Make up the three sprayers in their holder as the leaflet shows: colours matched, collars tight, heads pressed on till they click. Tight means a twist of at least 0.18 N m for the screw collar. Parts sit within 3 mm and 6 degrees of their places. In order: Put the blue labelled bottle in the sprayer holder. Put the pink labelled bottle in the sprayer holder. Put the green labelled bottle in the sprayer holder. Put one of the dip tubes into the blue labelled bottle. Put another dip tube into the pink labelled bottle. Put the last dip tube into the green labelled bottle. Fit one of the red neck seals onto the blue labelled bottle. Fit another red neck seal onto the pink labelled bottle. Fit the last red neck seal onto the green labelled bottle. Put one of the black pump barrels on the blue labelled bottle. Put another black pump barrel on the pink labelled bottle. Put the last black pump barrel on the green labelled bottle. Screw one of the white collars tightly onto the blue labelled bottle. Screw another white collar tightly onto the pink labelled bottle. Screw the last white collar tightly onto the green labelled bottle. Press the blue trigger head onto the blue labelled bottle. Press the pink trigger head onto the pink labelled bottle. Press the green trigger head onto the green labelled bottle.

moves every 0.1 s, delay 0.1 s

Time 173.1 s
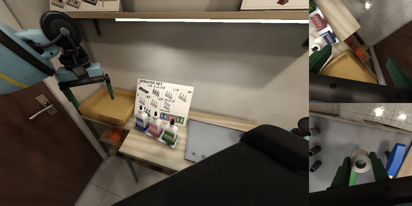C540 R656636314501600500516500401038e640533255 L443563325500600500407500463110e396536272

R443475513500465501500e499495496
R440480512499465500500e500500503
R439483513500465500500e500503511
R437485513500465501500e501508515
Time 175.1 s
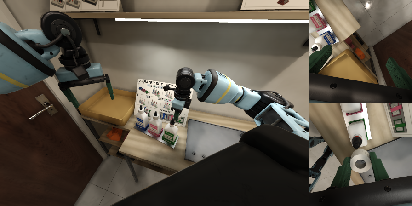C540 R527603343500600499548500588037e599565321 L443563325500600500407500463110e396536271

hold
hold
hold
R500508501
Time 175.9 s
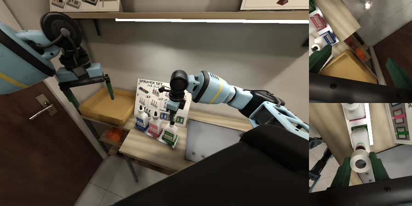C540 R523608345500600499545501589037e596566322 L443563325500600500407500463110e395536272

R501512500
R501509500
R501509500
R501509500
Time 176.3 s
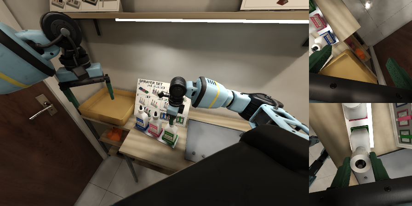C540 R523615345500600499542501591037e596569322 L443563325500600500407500463110e395536271

R501508500
R500507500
R500507500
hold
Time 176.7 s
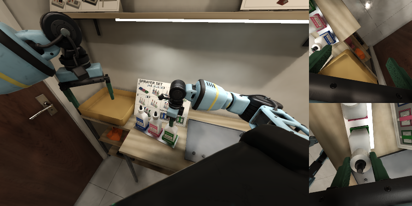C540 R523618345500600499542501591037e596570321 L443563325500600500407500463110e395536271

hold
hold
R500502500500518500500
R500502500500536500500
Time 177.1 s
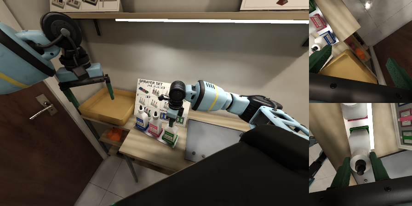C540 R523619345500600500551500586037e596571321 L443563325500600500407500463110e395536272

R501502500500547500500
R500502501500552500500
R500502501500554500500
R500502500500554500500e500503499
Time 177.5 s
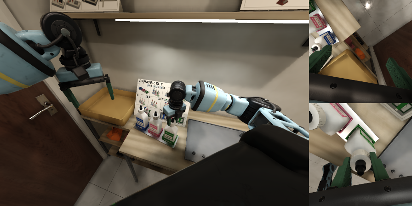C540 R523619345500600500593500538037e596572321 L443563325500600500407500463110e395536272

R500502500500555500500
R500502499500555500500
R500502499500554500500
R500502499500554500500
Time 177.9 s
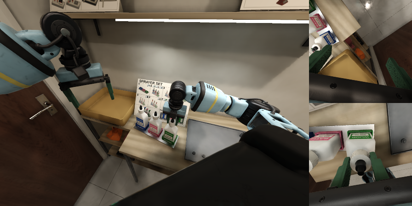C540 R524619345500600500586500449037e596575320 L443563325500600500407500463110e395536272

R500502499500554500500
R500502499500555500500
R500502499500554500500e500504499
R499502500500554500500
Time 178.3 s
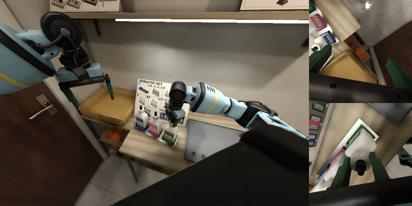C540 R524619345500600500531500405037e596577319 L443563325500600500407500463110e395536272

R499502500500554500500
R499502499500555501500
R500502499500555501500
R499502499500555500500
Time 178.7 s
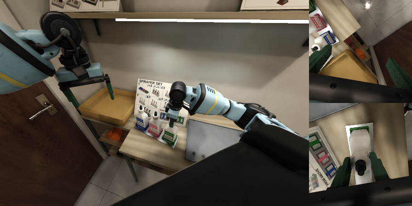C540 R524619344500600501452500412037e595579319 L443563325500600500407500463110e395536272

R499502500500554500500
R500501500500554500500
R500501501500554500500e498506498
R500501501500555500500
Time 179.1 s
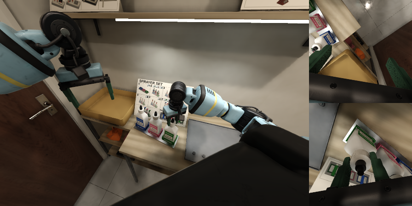C540 R524619344500600500403500475037e594583318 L443563325500600500407500463110e396536271

R500501501500554500500
R500501500500553500500
R500501500500553500500
R499501500500551499500e497503500
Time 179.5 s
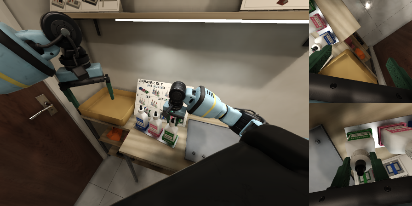C540 R524619344500600500416500554037e592586317 L443563325500600500407500463110e395536272

R500500500500551499500e500497502
R500500500500551500500
R500500500500544500500e502497501
R500500500500534500500e506486505
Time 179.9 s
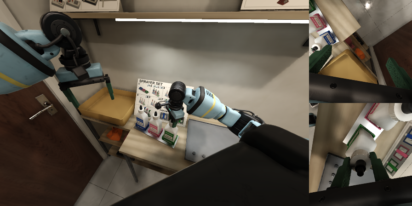C540 R523619344500600500476500597037e591587316 L443563325500600500407500463110e396536271

R501501500500519500500
R501500500499507500500e502494501
hold
hold
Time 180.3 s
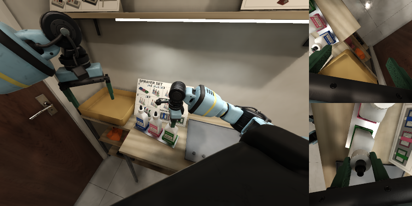C540 R523620345500600500501500600037e593584318 L443563325500600500407500463110e395536272

hold
hold
R500501500500500499515
R500500500500500499509
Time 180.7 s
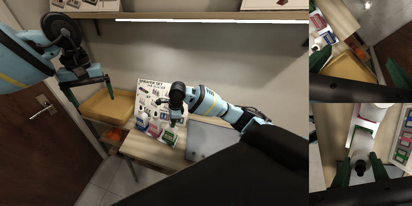C540 R523620345500600500500500600041e593583318 L443563325500600500407500463110e395536272

R500500500500500500500
hold
R500500500500493500500
R500501499500477500500
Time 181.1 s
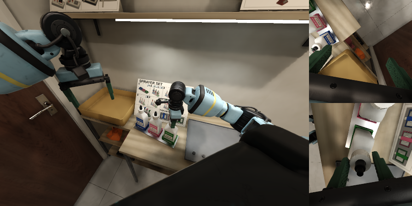C540 R523620345500600500499500600046e593583318 L443563325500600500407500463110e395536272

R500501499500462500500
R500501499500452500500
R500500500500447500500
R500500500500446500500
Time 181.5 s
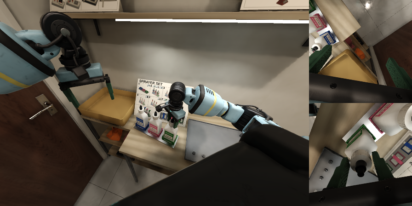C540 R523620344500600500442500582046e594582318 L443563325500600500407500463110e395536272

R501499500500446500500
R501499500500447500500e503490503
R500499501500446500500
R500500500499447500500
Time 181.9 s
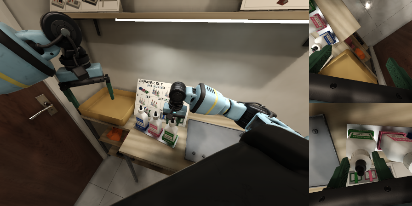C540 R524620344500600501401500514046e595578319 L443563325500600500407500463110e395536271

R500500500500446500500
R501501500500446500500
R500500500500447500500
R500500500500447500500
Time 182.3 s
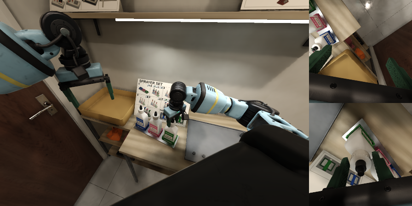C540 R524620344500600500429500429046e596575319 L443563325500600500407500463110e395536271

R500500500500446500500e501492502
R499500500500446500500
R499500500500447500500
R500500500500446500500
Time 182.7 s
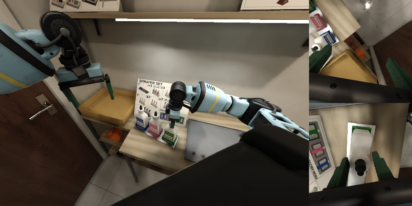C540 R524620344500600500492500400046e597573320 L443563325500600500407500463110e395536271

R501500501500446500500
R501500500500447500500
R500500500500446500500
R500499500500446500500e501493502
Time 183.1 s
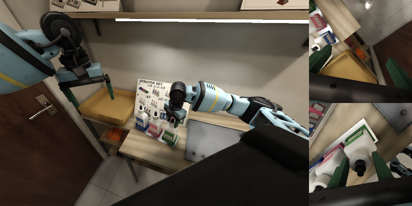C540 R524620344500600500575500434046e597571321 L443563325500600500407500463110e395536271

R500500500500447500500
R500500500500446500500
R500500500500446500500
R500500500500447501500
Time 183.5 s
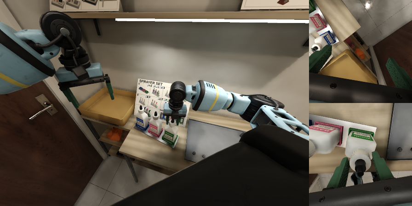C540 R524619344500600500600500500046e597569321 L443563325500600500407500463110e396536271

R500500500500447501500
R499500500500446500500
R499501500500450500500e499494502
R499501500500460500500
